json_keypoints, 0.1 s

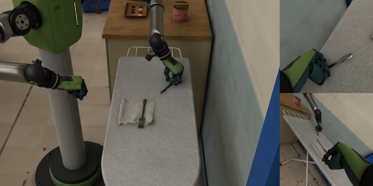R 411 -273 1041, 14 22 -97, 55 80 25, 0, tips 9 48 122, 21 46 124, 6 44 68, -10 42 60, -22 40 54. L 581 185 879, 0 0 -100, -100 1 0, 0, tips 18 -40 105, 20 -52 107, 6 -43 66, -10 -41 59, -21 -40 53. Camera 1206 -1059 1924, -43 65 -62, 84 54 -1
{"right": {"points": [395.1, -299.1, 1156.8, 405.9, -281.3, 1038.2, 416.8, -265.4, 1043.3], "thumb": [9.3, 48.1, 121.6], "index": [21.3, 46.1, 123.7], "middle": [6.3, 44.0, 67.6], "ring": [-9.7, 41.6, 60.1], "little": [-21.6, 40.3, 54.5]}, "left": {"points": [580.4, 184.9, 999.0, 570.7, 185.0, 878.9, 590.7, 184.8, 879.0], "thumb": [17.8, -40.3, 105.4], "index": [19.7, -51.6, 107.3], "middle": [6.0, -43.5, 65.7], "ring": [-9.8, -40.6, 58.9], "little": [-21.4, -40.0, 53.1]}}

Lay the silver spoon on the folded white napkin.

{"right": {"points": [395.1, -299.1, 1156.7, 405.9, -281.3, 1038.1, 416.9, -265.3, 1043.2], "thumb": [11.1, 46.3, 122.8], "index": [21.5, 47.9, 124.4], "middle": [6.3, 44.2, 67.5], "ring": [-9.8, 41.1, 59.6], "little": [-21.4, 40.3, 54.5]}, "left": {"points": [580.2, 184.9, 1008.0, 570.7, 185.0, 887.9, 590.7, 184.8, 888.0], "thumb": [17.9, -41.3, 104.4], "index": [19.7, -50.6, 106.3], "middle": [6.0, -43.5, 66.7], "ring": [-9.8, -40.6, 59.8], "little": [-21.4, -40.0, 54.1]}}
